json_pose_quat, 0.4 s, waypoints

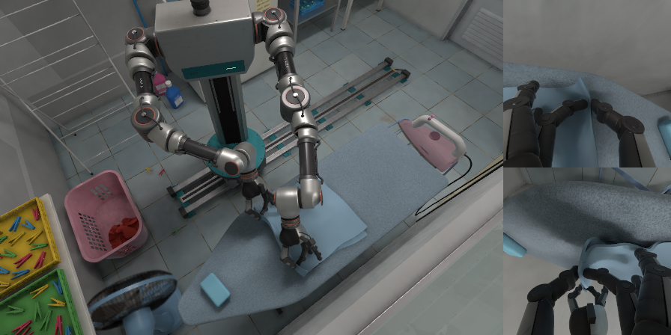R 735 105 951, 64 14 -75, -51 81 -29, 0, tips 0 -16 144, 23 77 145, 0 1 139, -23 78 145. L 921 195 949, 70 3 -72, 33 -90 29, 1, tips 0 12 143, 23 -78 145, 0 -6 141, -23 -77 145. Base. Camera 1064 89 1913, -48 1 -88, 13 99 -7
{"right": {"position": [0.735, 0.105, 0.951], "rotation": [0.349, -0.308, 0.884, -0.042], "gripper": 0.000, "thumb": [0.000, -0.016, 0.144], "index": [0.023, 0.077, 0.145], "middle": [0.000, 0.001, 0.139], "ring": [-0.023, 0.078, 0.145]}, "left": {"position": [0.921, 0.195, 0.949], "rotation": [0.072, 0.901, 0.212, 0.371], "gripper": 0.001, "thumb": [0.000, 0.012, 0.143], "index": [0.023, -0.078, 0.145], "middle": [0.000, -0.006, 0.141], "ring": [-0.023, -0.077, 0.145]}, "base": [0.000, 0.000, 0.000]}

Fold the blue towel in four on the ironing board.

{"right": {"rotation": [0.350, -0.308, 0.884, -0.042], "thumb": [0.000, 0.013, 0.128], "index": [0.023, 0.078, 0.144], "middle": [0.000, -0.027, 0.121]}, "left": {"gripper": 0.000, "thumb": [0.000, -0.014, 0.128], "middle": [0.000, 0.025, 0.121]}, "base": [0.004, -0.006, 0.000]}
